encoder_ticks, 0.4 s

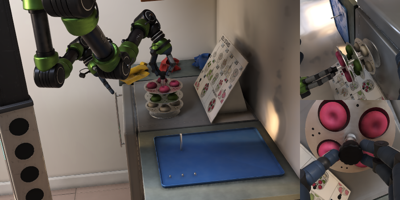R joints -44 33 76 -42 -108 -98, 539 120 1044, 0 0 -100, -62 79 1, 27, tips 0 -23 145, 12 22 147, -12 21 147. L joints 52 -9 107 34 -106 -136, 345 299 985, 18 -92 -35, 30 39 -87, 126, tips 0 75 145, 12 -74 147, -12 -74 147. Torso joints 747. Base. Camera -230 -1378 1704, 38 82 -42, 89 -45 -7
1552,2422,2910,1572,822,932,27,0,-23,145,12,22,147,-12,21,147,2635,1949,3267,2437,846,498,126,0,75,145,12,-74,147,-12,-74,147,747,0,0,2048

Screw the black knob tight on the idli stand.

1552,2422,2910,1572,823,932,36,0,-27,145,12,26,147,-12,26,147,2635,1949,3267,2437,846,498,126,0,75,145,12,-74,147,-12,-74,147,747,0,0,2048
